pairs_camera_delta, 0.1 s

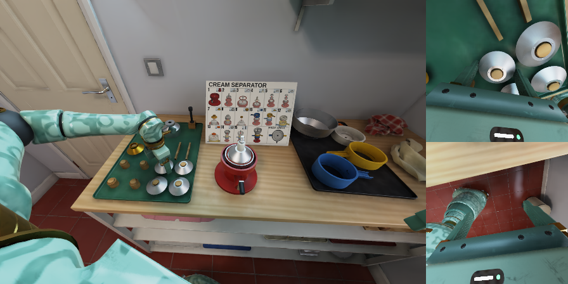R 441 153 266, 0 73 68, 100 1 -2, 110. L -210 96 604, 0 73 68, 67 50 -54, 78. Base. Head 23 43. Camera 509, 0 -73 -68

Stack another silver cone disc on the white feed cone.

R: position x=+0 y=+0 z=+0 | L: position x=+0 y=+1 z=+1 rotation rx=+0.1 ry=+0.0 rz=+0.0 grip=-9 | base forward=+0 left=+0 turn_left=+0.0
